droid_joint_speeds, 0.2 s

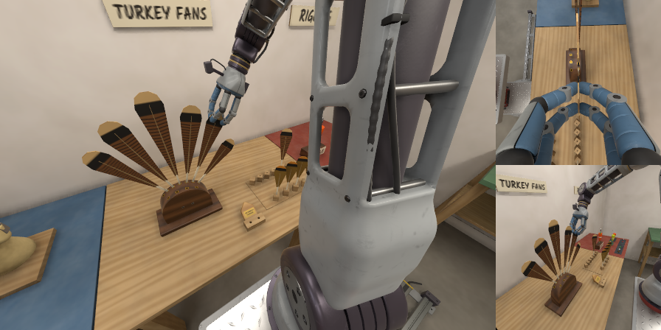R joints 17 13 101 29 77 -26, 749 -20 359, 1 50 -87, 100 -1 0, 0, tips 18 -5 146, 18 6 146, -18 6 145, -18 -5 145. Torso joints 430. Base. Camera 276 147 590, 65 -38 -65, -51 -86 0

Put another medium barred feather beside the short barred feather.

[-0.02, 0.01, 0.04, 0.01, -0.05, -0.01, 1.00, 0.000, 0.000, 0.000, 0.000, 0.000, 0.000, 0.000, 0.000, 0.000, 0.000, 0.000, 0.000, 0.000, 0.000, 0.000, 0.00]
